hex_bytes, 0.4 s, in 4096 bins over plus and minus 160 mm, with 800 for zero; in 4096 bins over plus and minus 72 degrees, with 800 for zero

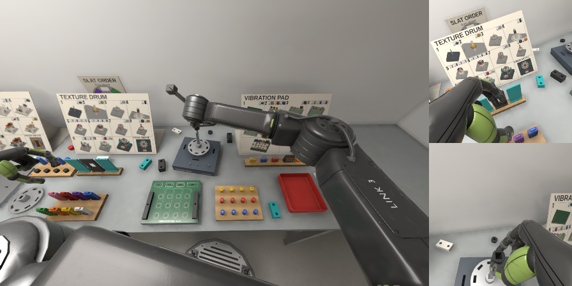R -73 397 461, -36 90 24, 54 -1 84, 9, tips 15 29 124, 16 61 125, 7 45 63, -10 43 56, -22 42 51. L -533 403 233, 38 93 0, 1 0 -100, 44, tips 15 -17 124, 24 -76 125, 6 -76 125, -10 -40 66, -21 -39 60. Base. Camera 608, 0 75 66, 100 0 0

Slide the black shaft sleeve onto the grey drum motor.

7CD7EF892800800800FFF8008008008008008008008008008008008008008008008008008008008008008A3800800800800800800800800800800800800800800800800800800
